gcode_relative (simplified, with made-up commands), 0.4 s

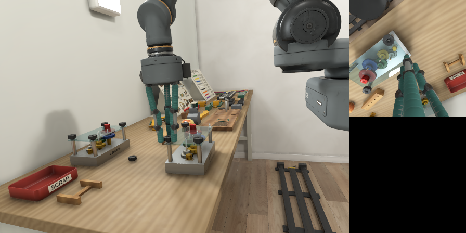R 497 102 900, 0 0 -100, -17 99 0, 25. Base. Camera 268 638 1062, 35 -92 -19, -94 -34 -8

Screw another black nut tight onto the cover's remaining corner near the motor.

G91 G1 X0.0 Y0.0 Z0.0 A0.0 B0.0 C-0.2 S40.1
